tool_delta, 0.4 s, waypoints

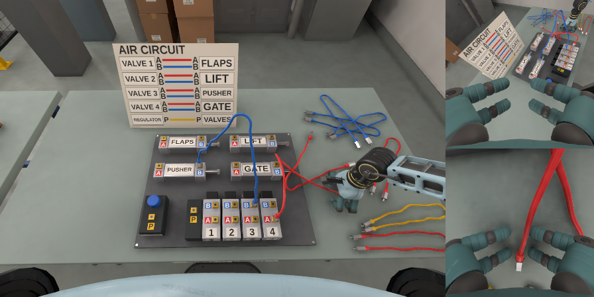R 370 666 242, -1 100 0, 8 0 100, 21, tips 19 -19 109, 19 18 109, -19 20 109, -19 -20 109. L -381 237 260, 60 66 45, 50 13 -86, 26, tips 19 21 109, 19 -21 109, -19 -21 109, -19 21 109. Base. Head 0 57. Camera 1478, 0 84 54, 100 0 0

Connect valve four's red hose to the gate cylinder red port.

R499500498500500500485t500508500i500492500m500492500r500508500 L500500500499500501501t500500500i500499500m500500500r500500500 B501500500 E499500
